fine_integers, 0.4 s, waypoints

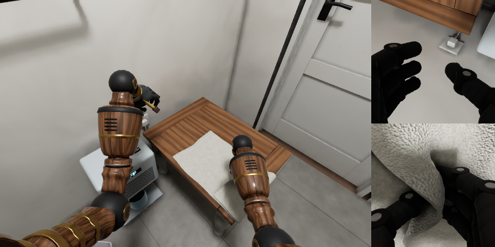R 539 -227 475, -16 -16 -97, -71 -67 23, 7, tips 0 -12 145, 23 10 147, 0 13 149, -23 4 144. L 708 189 772, 57 -7 -82, -62 62 -48, 26, tips 0 23 145, 23 -21 146, 0 -21 146, -23 -21 146. Head 3 46. Camera 130 5 1264, 70 3 -72, 5 -100 0
53897,-22657,47475,26846,-11537,-1282,708,0,-1192,14498,2303,1014,14684,0,1286,14861,-2303,366,14420,70793,18903,77156,-11034,23456,-4364,2618,0,2285,14496,2303,-2129,14616,0,-2103,14642,-2303,-2115,14623,497,7980

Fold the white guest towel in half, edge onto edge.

53470,-22961,47251,26748,-11514,-1369,0,0,-988,14421,2303,781,14626,0,773,14636,-2303,854,14624,70837,18859,77119,-11035,23461,-4353,2652,0,2345,14490,2303,-2119,14621,0,-2157,14661,-2303,-2105,14627,498,7985
